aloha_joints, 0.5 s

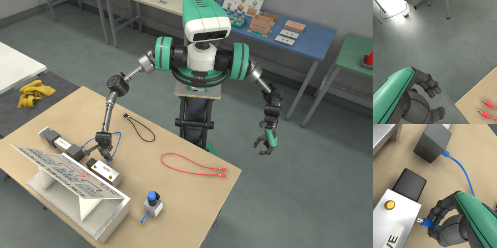R joints 45 54 -46 70 56 -99 133, 468 -454 49, 13 32 -94, -60 -73 -33, 7, tips 13 37 124, 24 59 126, 7 60 125, -10 43 56, -22 41 51. L joints 10 50 5 122 46 -102 75, 428 331 207, -2 -43 -90, -63 -70 34, 24, tips 15 -27 125, 24 -66 125, 6 -67 125, -10 -40 66, -21 -39 60. Torso joints 324. Base. Camera 1181 -15 1184, -67 -2 -74, -9 100 4
[0.173, 0.871, 0.089, 2.124, 0.807, -1.773, 1.310, 0.25, 0.015, -0.027, 0.125, 0.024, -0.066, 0.125, 0.006, -0.067, 0.125, -0.010, -0.040, 0.066, -0.021, -0.039, 0.060, 0.782, 0.936, -0.794, 1.219, 0.973, -1.733, 2.327, 0.07, 0.013, 0.037, 0.124, 0.024, 0.059, 0.126, 0.007, 0.060, 0.125, -0.010, 0.043, 0.056, -0.022, 0.041, 0.051, 0.324, 0.000, 0.000, 0.000]

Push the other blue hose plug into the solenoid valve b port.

[0.174, 0.871, 0.088, 2.124, 0.807, -1.773, 1.311, 0.25, 0.015, -0.027, 0.125, 0.024, -0.066, 0.126, 0.006, -0.067, 0.126, -0.010, -0.040, 0.066, -0.021, -0.039, 0.060, 0.835, 0.889, -0.806, 1.115, 0.939, -1.722, 2.276, 0.00, 0.017, 0.054, 0.118, 0.023, 0.050, 0.123, 0.006, 0.052, 0.122, -0.011, 0.042, 0.056, -0.021, 0.041, 0.051, 0.324, 0.000, 0.000, 0.000]
